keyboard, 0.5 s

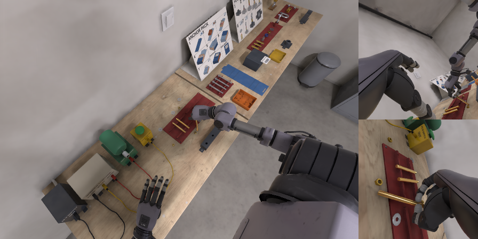R 94 817 434, -13 89 43, -99 -11 -7, 0, tips 16 37 108, 22 55 110, 5 44 65, -12 41 58, -27 39 53. L -64 675 41, 28 43 86, -13 91 -40, 96, tips 15 12 123, 26 -105 124, 5 -106 125, -16 -106 122, -40 -102 103. Base. Head -52 63. Camera 1669, 0 89 45, 100 0 0

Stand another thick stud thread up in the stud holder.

R> d16 r3 s1 i3 e15 l3
